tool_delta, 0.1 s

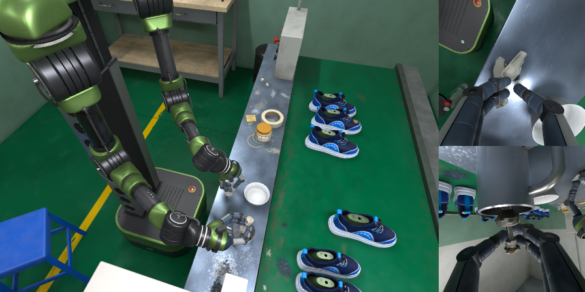R 76 797 338, 78 39 48, -52 0 85, 7, tips 0 -14 145, 12 8 146, -12 11 147. L 42 912 549, 12 99 2, 98 -12 15, 4, tips 0 11 145, 12 -10 147, -12 -10 147. Camera 1680, -1 77 64, 100 1 0

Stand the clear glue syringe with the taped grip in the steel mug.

R505500502500500500493t500507497i500494497m500491497 L500500502500500500501t500500500i500498500m500499500
